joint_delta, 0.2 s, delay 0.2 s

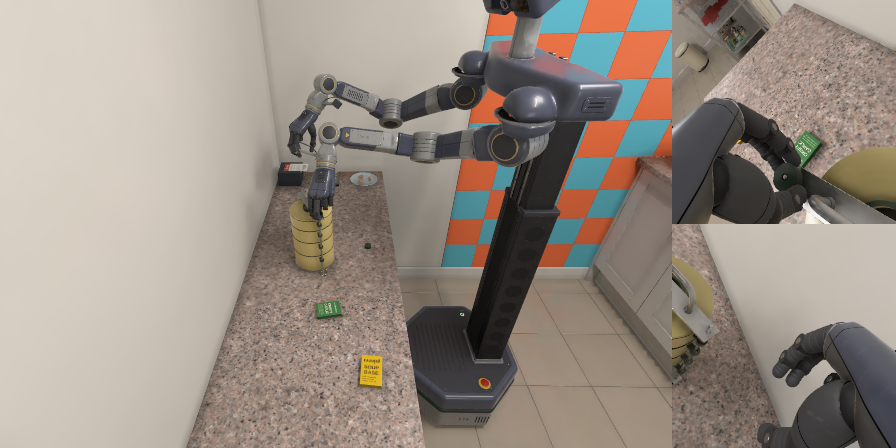R joints 29 69 -47 67 62 -81 -18, 639 -169 344, 0 0 -100, 77 64 0, 42, tips 15 19 125, 24 75 125, 6 75 125, -10 40 66, -21 39 60. L joints -52 69 65 57 -96 -90 78, 577 102 259, 1 1 -100, -19 -98 -1, 16, tips 16 -30 124, 24 -60 125, 7 -64 126, -10 -43 56, -22 -41 51. Torso joints 710. Base. Camera 474 1012 872, 4 -81 -58, -100 -3 -3

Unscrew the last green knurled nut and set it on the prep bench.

R500500500499500500500501t500500500i500500500m500500500r500500500l500500500 L500501501500502498496508t500505500i500495500m500495500r500501500l501501501 B500500500
